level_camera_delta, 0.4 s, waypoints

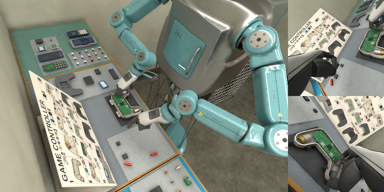R 12 724 629, 1 98 19, -83 11 -55, 9, tips 18 30 106, 18 63 108, 6 45 63. L 103 647 381, 0 100 0, 99 0 11, 0, tips 33 -78 95, 29 -110 122, 5 -40 64. Base. Camera 756, 12 76 64, 99 -15 0

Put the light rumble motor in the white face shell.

R501503503479500501491t500501498i501495499m500500500 L500500500t500500500i500500500m500500500 B500500500
